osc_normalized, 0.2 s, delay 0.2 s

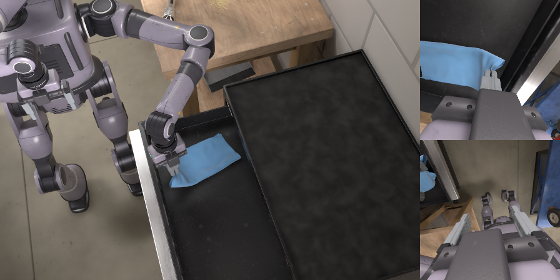R 336 63 1141, 0 0 -100, 0 -100 0, 94. L 487 324 917, 11 2 -99, 22 -98 0, 3. Camera 1153 313 2187, -50 10 -86, 27 96 -5

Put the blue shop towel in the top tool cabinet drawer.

[0.000, 0.000, 0.000, 0.000, 0.000, 0.000, -1.00, 0.062, 0.007, -0.074, -0.002, 0.008, 0.071, 1.00]
